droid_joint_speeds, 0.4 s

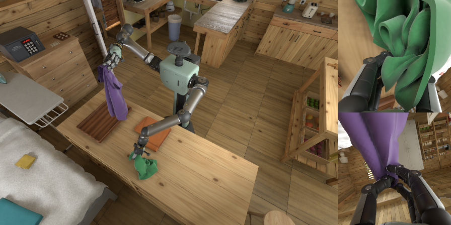R joints 155 57 -94 111 -72 3 58, 551 -233 681, 91 24 -34, -20 97 17, 1, tips 0 -7 144, 23 -7 142, 0 12 149, -23 -8 142. L joints 91 13 -111 58 -52 1 -37, 756 83 61, 37 -15 -92, 93 11 36, 9, tips 0 21 144, 23 -4 146, 0 -6 146, -23 5 144. Torso joints 732. Base. Camera 1009 566 1312, -50 -34 -80, -58 81 2

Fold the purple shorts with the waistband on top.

[0.00, 0.00, 0.00, 0.00, 0.00, 0.00, 0.00, 1.00, 0.000, 0.000, 0.000, 0.000, 0.000, 0.000, 0.000, 0.000, 0.000, 0.000, 0.000, 0.000, -0.08, -0.24, 0.06, -0.12, 0.10, -0.13, 0.10, 1.00, 0.000, 0.000, 0.000, 0.000, 0.000, 0.000, 0.000, 0.000, 0.000, 0.000, 0.000, 0.000, 0.000, 0.000, 0.000, 0.000]
